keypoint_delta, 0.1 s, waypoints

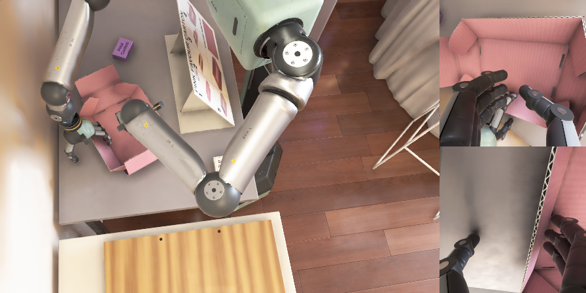R -326 1265 514, 16 98 -11, 76 -5 65, 98, tips 0 -60 145, 23 63 146, 0 55 146, -23 55 146. L -182 1165 554, -21 93 31, 50 37 -78, 17, tips 0 19 145, 23 -17 147, 0 -16 147, -23 -15 147. Base. Camera 1285, 8 92 39, 100 -8 0

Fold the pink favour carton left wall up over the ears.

R501502501512500511487501490t500503501i500497501m500492501r500493501 L500504503495496505505504491t500493498i500504500m500504499r500505499 B500500500
